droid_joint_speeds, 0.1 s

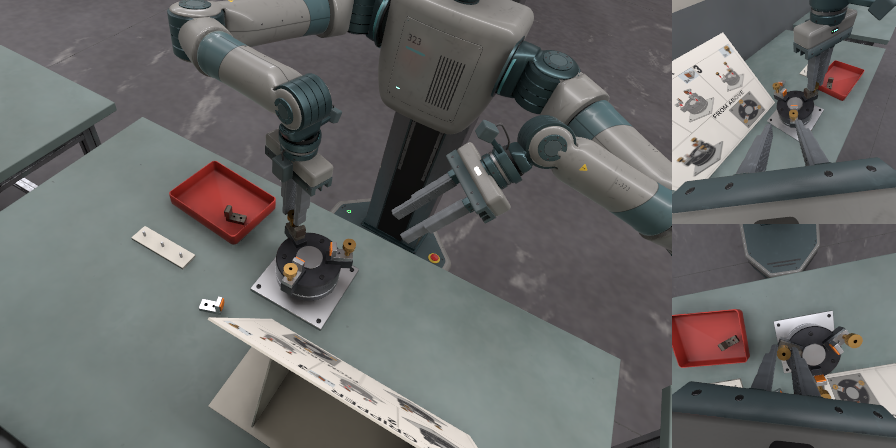R joints 95 22 -83 98 -85 98 -88, 592 -55 147, 0 0 -100, 28 96 0, 24. L joints 83 59 -64 136 77 -67 -146, 548 149 224, 50 -52 -69, -72 -69 0, 43. Torso joints 654. Base. Camera 1063 237 805, -58 -25 -77, -52 84 12

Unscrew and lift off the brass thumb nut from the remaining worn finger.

[-0.04, -0.01, 0.06, -0.02, -0.02, 0.06, -2.05, 1.00, 0.00, 0.00, 0.00, 0.00, 0.00, 0.00, 0.00, 0.67, 0.000, 0.000, 0.000, 0.00]
